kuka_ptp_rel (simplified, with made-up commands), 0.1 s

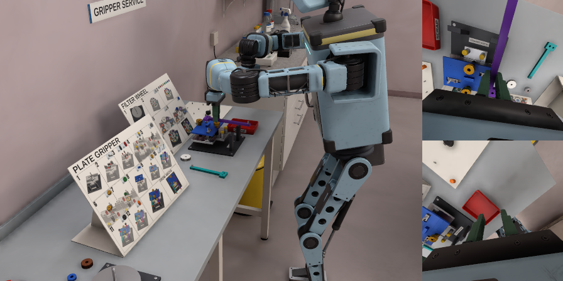R joints 75 61 -66 130 79 -97 112, 346 -267 170, 0 0 -100, -74 -68 0, 35. L joints 97 13 -93 86 -95 86 60, 470 18 150, 0 1 -100, 22 97 1, 13. Torso joints 497. Base. Camera 336 1596 828, 9 -89 -44, -100 -9 -1

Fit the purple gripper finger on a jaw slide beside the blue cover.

L: PTP_REL {A1 -0.11, A2 -4.09, A3 0.14, A4 -4.11, A5 0.06, A6 0.14, A7 -0.03}
L: GRIP(0.3)
